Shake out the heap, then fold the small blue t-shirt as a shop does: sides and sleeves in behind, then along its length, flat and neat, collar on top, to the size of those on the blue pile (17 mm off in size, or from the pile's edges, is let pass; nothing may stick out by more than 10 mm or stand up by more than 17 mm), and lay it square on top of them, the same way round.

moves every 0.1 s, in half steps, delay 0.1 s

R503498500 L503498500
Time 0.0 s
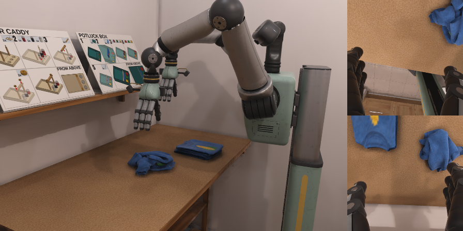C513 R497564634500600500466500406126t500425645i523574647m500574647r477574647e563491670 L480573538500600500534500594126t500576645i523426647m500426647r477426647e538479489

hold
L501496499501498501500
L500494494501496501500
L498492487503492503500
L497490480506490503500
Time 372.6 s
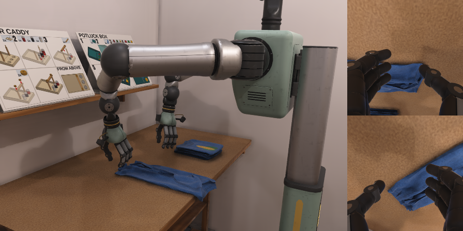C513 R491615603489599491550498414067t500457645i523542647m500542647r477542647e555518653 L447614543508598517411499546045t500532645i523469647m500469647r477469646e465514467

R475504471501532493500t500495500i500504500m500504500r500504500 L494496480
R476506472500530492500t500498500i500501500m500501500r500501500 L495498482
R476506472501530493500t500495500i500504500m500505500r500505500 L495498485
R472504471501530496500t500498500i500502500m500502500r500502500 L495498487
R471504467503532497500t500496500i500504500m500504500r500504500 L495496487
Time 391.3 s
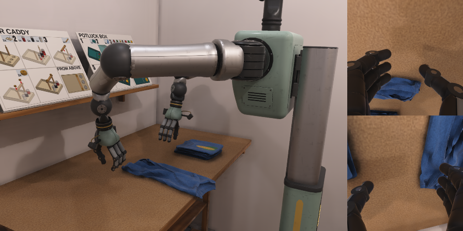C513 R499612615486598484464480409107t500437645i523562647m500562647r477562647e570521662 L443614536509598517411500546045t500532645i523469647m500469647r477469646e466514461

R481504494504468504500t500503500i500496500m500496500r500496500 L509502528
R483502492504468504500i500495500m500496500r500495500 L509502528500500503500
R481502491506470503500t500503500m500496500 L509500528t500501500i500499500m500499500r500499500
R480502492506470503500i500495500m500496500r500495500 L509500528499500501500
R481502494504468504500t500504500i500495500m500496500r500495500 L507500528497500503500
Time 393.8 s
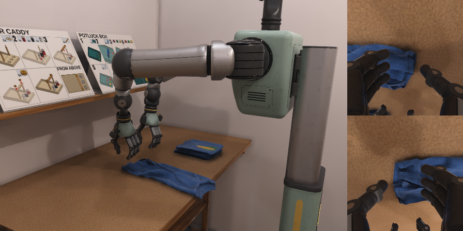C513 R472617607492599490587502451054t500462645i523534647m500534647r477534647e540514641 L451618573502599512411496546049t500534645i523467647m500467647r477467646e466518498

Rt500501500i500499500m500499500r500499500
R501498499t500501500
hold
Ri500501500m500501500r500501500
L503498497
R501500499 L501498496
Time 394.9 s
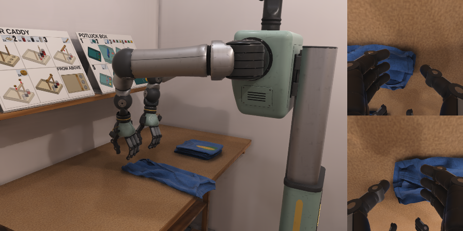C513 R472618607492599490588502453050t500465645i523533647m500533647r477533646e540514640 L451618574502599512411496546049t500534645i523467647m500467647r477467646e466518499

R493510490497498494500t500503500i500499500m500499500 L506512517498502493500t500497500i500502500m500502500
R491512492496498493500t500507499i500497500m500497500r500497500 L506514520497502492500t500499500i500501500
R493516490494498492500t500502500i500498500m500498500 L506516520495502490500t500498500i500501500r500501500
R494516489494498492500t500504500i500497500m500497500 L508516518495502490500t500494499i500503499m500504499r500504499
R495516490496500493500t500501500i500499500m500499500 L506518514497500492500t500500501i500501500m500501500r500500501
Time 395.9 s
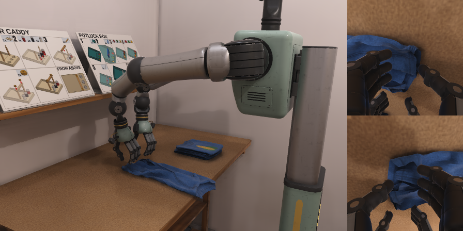C513 R468627602506598481589486456037t500472644i523527647m500527647r477528646e531521626 L453628582518598505413513548042t500531644i523471646m500471647r477470646e475525519

R504522498 L503520497
R503522497 L504520498
R501520499 L504522498500500500500
R501518501 L503520497
R501514501500500500500 L503514497
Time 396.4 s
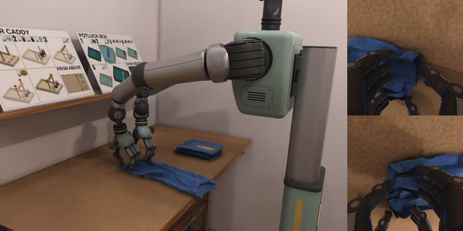C513 R468633602507598481588485456038t500471645i523527647m500527647r477527646e530526623 L453634582519598505413514547042t500531645i523471646m500471646r477471646e478529523

R503512500 L503510497
hold
hold
hold
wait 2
L504496496
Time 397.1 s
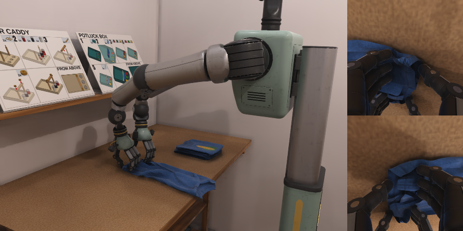C513 R468635603507598481588485456038t500471645i523527647m500527647r477527646e529528621 L453636582519598505413514547042t500531645i523471646m500471646r477471646e479531524

L505496494
hold
hold
L504498498
Rt500502500i500498500m500498500r500499500 Lt500499500i500501500m500501500r500501500
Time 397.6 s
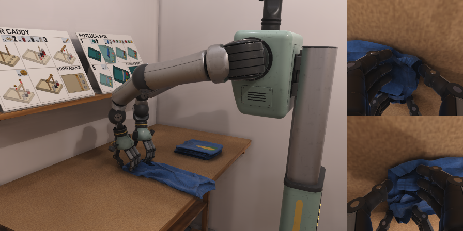C513 R468635603507598481588485456038t500471645i523527647m500527647r477527646e529528621 L453636582519598505413514547042t500531645i523471646m500471646r477471646e479531523

Rt500503499i500499500m500499500 Lt500498500
R504498498t500507498i500497499m500497499r500497499 L504500496t500493499i500503500m500503500r500504500
Rt500501500i500499500m500499500r500499500 Lt500488497i500506499m500506499r500506499
Rt500499500 Lt500487497i500507499m500507499r500507499
Rt500499501r500500501 Lt500490498i500507499m500506499r500506499
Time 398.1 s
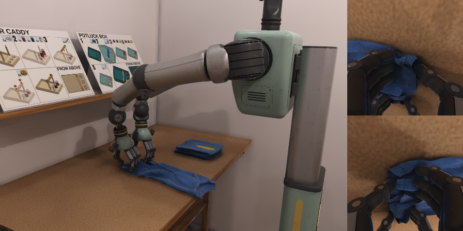C513 R468635603507598481588485456032t500475644i523525646m500525646r477526646e529528621 L453636582519598505413514547034t500526644i523473646m500474646r477474646e479531523

Rt500501500 Lm500504500
R506498500t500506499i500497500m500497500r500497500 Lt500499501i500503500m500503500r500503500
Rt500502500 L504496496t500501501
R504500498t500502500i500499500m500499500 Lt500503502m500501501
Rt500507498i500496499m500496499r500495499 L504498496i500500501
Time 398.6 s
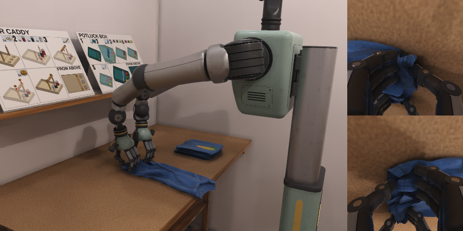C513 R468635603507598481588485456028t500477644i523523646m500523646r477524647e529528622 L453636582519598505413514547020t500518643i523480645m500480645r477480646e479531523

Rt500510497i500495499m500495499r500494499 Lr500500501
Rt500508498i500496499 Lt500502501
hold
Rt500501501i500498500 Lm500499500
R504498498m500498500r500498500
Lt500502500r500499500
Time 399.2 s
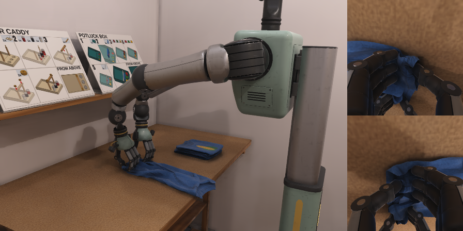C513 R468635603507598481588485456015t500485642i523519645m500519646r477518646e529528622 L453636581519598505413514547022t500520644i523480646m500480646r477480646e478531523

R504498498 L506498497
Rt500501500i500499500m500499500 Lt500500501i500501500m500501500r500501500
R504498498i500498500m500499500r500498500 Lt500498500
Lt500493498i500503499m500503499r500504499
R504498498r500499500 Lt500488496i500506498m500506498r500506498
Rt500501500m500499500r500499500 Lt500489496i500506498r500506498
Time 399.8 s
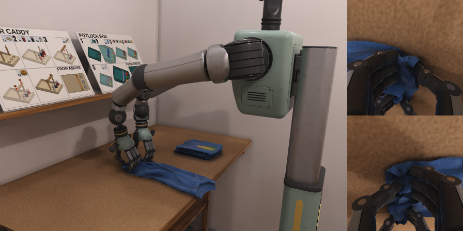C513 R468635602507598481588485456013t500486643i523517646m500517646r477517646e530528622 L453636581519598505413514547022t500520645i523481646m500480646r477481646e478531522

R504498498t500505499i500497500m500497500r500497500 Lt500491497i500505499m500505499r500505499
R506500497t500507497i500496499m500495499r500496499 Li500504500m500504500r500504500
Rt500508497i500495499m500495499r500495499 Lt500496499i500504500r500503500
R504498498t500507498i500496499m500495499r500495499 L504500498m500503500r500503500
Rr500496499 Lt500497500i500503500m500503500r500503500
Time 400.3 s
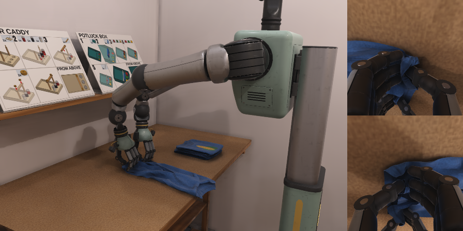C513 R469636602507598481588485456004t500491641i523513645m500513645r477513645e530528622 L453636581519598505413514547002t500508640i523488645m500488645r477489645e478531522

Rt500504499i500497499m500497499r500497499 L504498496t500497500i500503500m500503500
R506500500t500504499i500497500m500496499r500497499 Lr500503500
Rm500495499 L504498496t500496499i500503499m500504499r500503499
Ri500498500 Li500503499
Rt500504498i500498500r500498500 Lt500498500i500502500r500501500
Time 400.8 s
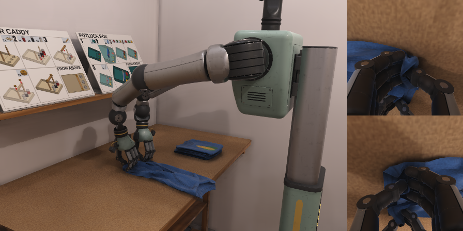C513 R469636602507598481588485456000t500494641i523509645m500512645r477508644e530528623 L454636581519598505413514547000t500506641i523491645m500489646r477492645e478531522

Rt500505498m500494499 Lt500498500i500502500r500501500
R504498498r500498500 Lt500496499i500502500m500506499r500502500
Ri500498500m500494498 L504498496m500506498
R504498498t500506498m500493498r500498500 Lt500495498i500502499m500507498
R504500498 Li500502500r500502500
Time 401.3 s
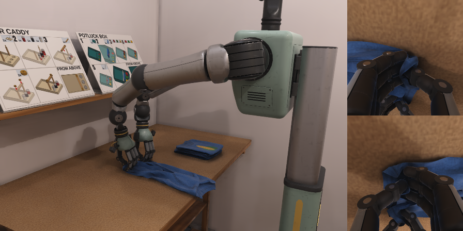C513 R469636602507598481588485456000t500494642i523507645m500512646r477506644e530528623 L454637581519598505413514548000t500505641i523494645m500489646r477495644e478531522

L504498498t500495498
R504498498t500506497i500498499m500492497r500498499 Li500502500
Lt500495498m500508497
L503498497i500502499r500501499
Rr500499500 Lt500495498
Lr500501500
hold
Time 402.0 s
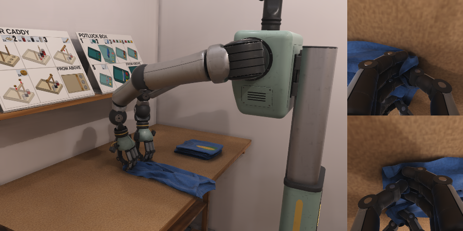C513 R469636602507598481588485456000t500495642i523504644m500512647r477505644e530528623 L454637581519598505413514547000t500504641i523496644m500488647r477497644e478531522

hold
Lm500509497
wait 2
R503496500500500503500 L503496494500500503500i500502500r500501500
R504492501502500504500 L501492493502500504500
R506488503503502506500 L500486492503500506500
R503486503504502507500 L500484492506498508500t500494498
R503486506505502510500t500507497 L500484489505498510500
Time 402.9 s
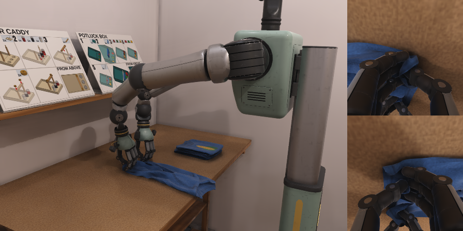C513 R470635603504598482589488455000t500495642i523504644m500512647r477505644e532527626 L453635580516599506413511548000t500504642i523497645m500488647r477497644e475530518

R504486504505500510500 L500484489505498510500
R504484504504500507500 L500484492506498508500i500501499m500510496r500501499
R504486504504502507500m500491497r500499500 L500486492504500507500t500494497i500502499
R504488501503502506500 L500488494503500506500
R503492500502500504500 L501492496i500501500r500501500
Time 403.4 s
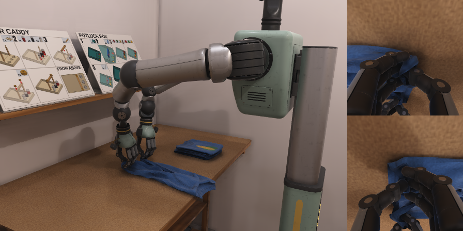C513 R470631604496599486589497454000t500495642i523504644m500512647r477504644e535524633 L453632578508599511412502547000t500503642i523497644m500488647r477498644e470527508

L501496496501500501500
L501498499501500501500
R503498500i500499500
Lm500511497
L503498497
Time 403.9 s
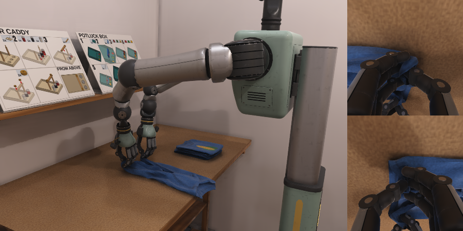C513 R470631604494599487589499454000t500495642i523504644m500512647r477504644e536523634 L452631578506599512411500546000t500503642i523498644m500488647r477499644e470526506

hold
R503496500 L501498496t500493497i500501500
L501498493
R504494501501500501500 L498496487
R504494501 L497494483501500501500m500511496r500501500
R506494503 L497494480
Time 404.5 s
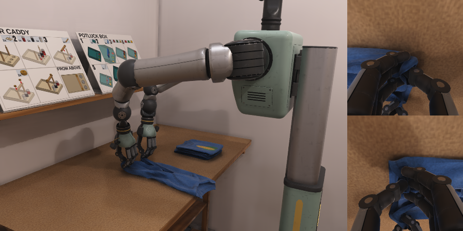C513 R470630605494599487589499454000t500495642i523503644m500512647r477504644e537523635 L452631577506599512411500546000t500503642i523498644m500488648r477499644e469526504

R507494501500502503500 L498494482500500503500i500501500
R507496501 L497494483
R506496503 L498496482
R506496503501500501500 L498496482501500501500
R506496503 L495494482
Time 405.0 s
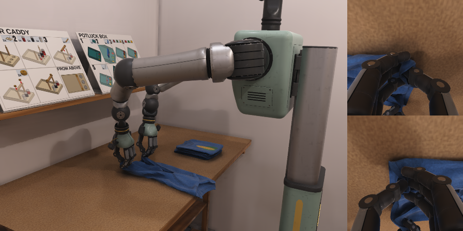C513 R471629605492599487588501453000t500495642i523503644m500512647r477504644e538522637 L451630572504599512411498546000t500503642i523499644m500488648r477500644e467525499

R507496501 L495494482
R507496501 L497498483
R507498501501500501500 L497498483501500501500
R507498504 L499498483
R507498504500498503500 L498498482500500503500
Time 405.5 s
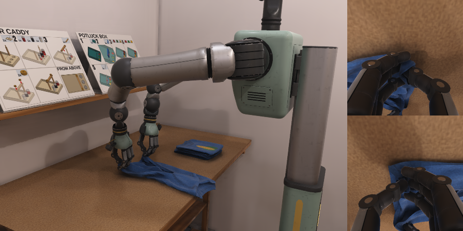C513 R472629606492599488588502453000t500495642i523503644m500512647r477504644e539522639 L449629567503599513411497546000t500503642i523499644m500488648r477500644e466525494

R507498504500496503500 L498500482500502503500e497494494
R507500504501496501500 L499500483500504503500
R507500504501496501500 L499500480501504501500t500493497
R509502503501496501500e500496500 L501502479501504501500
R510502504501496501500 L502502480500504503500r500501500
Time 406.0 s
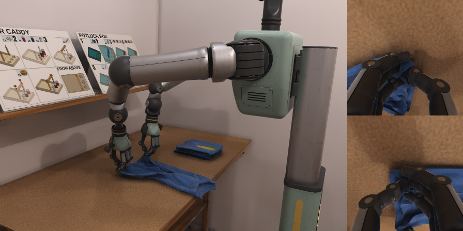C513 R473629607490599489589504455000t500495642i523503644m500512647r477504644e541521640 L448629563502599514412495548000t500503642i523499644m500488648r477500644e465523489

R509502505503496503500 L501502482500504503500i500501499m500512495
R509502505 L501502482501504501500t500492496
R510504504500496503500 L501502482501504501500
R510504504500496503500 L501502484
R509502503 L502502489500502503500
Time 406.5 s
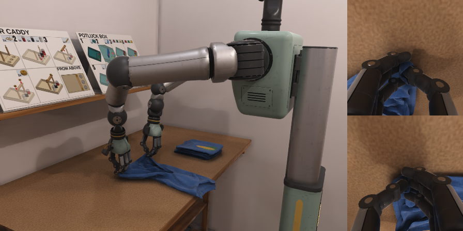C513 R475630609489599490591506458000t500495642i523503644m500512647r477504644e542521642 L448630558501599514414493551000t500503643i523500644m500488648r477501644e465523484

R507502501501498501500 L502502489500502503500
hold
hold
hold
hold
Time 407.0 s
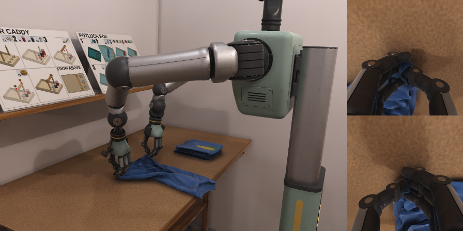C513 R476631609488599490592507461000t500495642i523503644m500512647r477504644e543521643 L448631555499599515415492553000t500503643i523500643m500488648r477501644e465523482

hold
R503498503 L501498501
hold
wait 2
R504498501 L501498501500502500500
R507500504500502500500 L500498506
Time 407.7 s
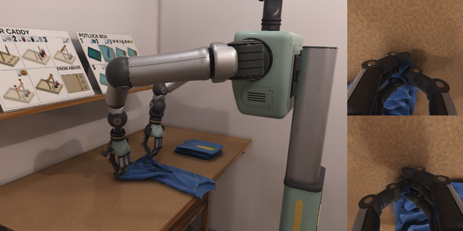C513 R476631610488599490592507460000t500495642i523503644m500512647r477504644e543521643 L448631556500599515415492553000t500503643i523500643m500488648r477501644e465523482

R509500508500504500500 L500500508500502500500
R509500508500504500500 L500500511501504501500
R510498507500504500500 L502500513501506501500
R512498508500504500500 L502498513
R512500511500504500500 L502498513500504500500
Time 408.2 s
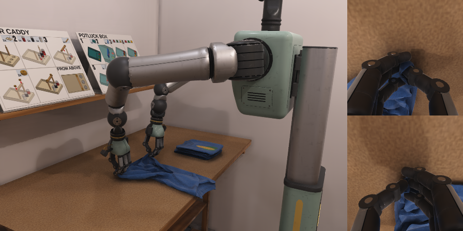C513 R478631612488599491590507458000t500495642i523503644m500512647r477504644e545521645 L447632558500599515417491555000t500503643i523500643m500488648r477501644e465524484

R512500511500504500500 L500500514500504500500
R510500510500504500500 L500500514500504500500
R510500510500504500500 L502500513500504500500
R510500510500504500500 L500500511500504500500
R510500510500504500500 L503500511500504500500
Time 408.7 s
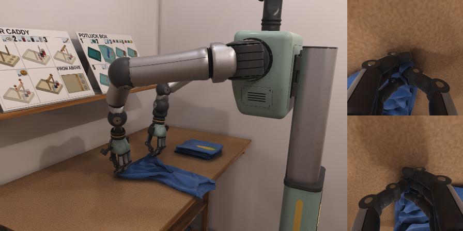C513 R480632615487599491589507454000t500495642i523503644m500512647r477504644e548521647 L447632562501599515419492558000t500503643i523500643m500488648r477501644e465524489

R510500510500504500500 L503500511500504500500
R510500510500504500500 L500500511500504500500
R510500510500504500500 L500500511500504500500
R510500510500504500500 L500498511501504501500
R509498508500504500500 L502498510500504503500
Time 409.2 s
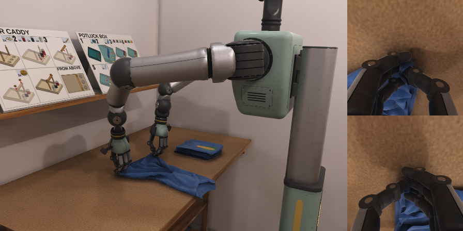C513 R482632617487599492587507451000t500495642i523503644m500512647r477504644e550521649 L447632565502599515421492561000t500503643i523500643m500488648r477501644e466525493

R509498505500504500500 L502500510499504501500
R509498505 L502500507
R507498504500502500500 L502500504500502500500
R504498501
hold
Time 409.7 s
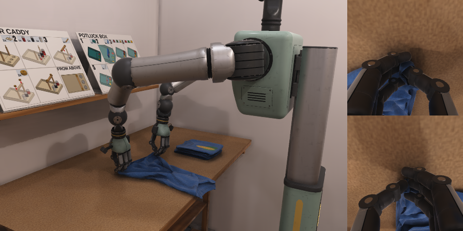C513 R484632619487599492585507448000t500495642i523503644m500512647r477504644e552522651 L447633568501599515424492564000t500503643i523500643m500488648r477501644e467525496

L501498499
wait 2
R499496499 L503496503
R496494496 L504492507501498499500
R491492492500502503500 L505490510
R490490490 L505490510501498501500
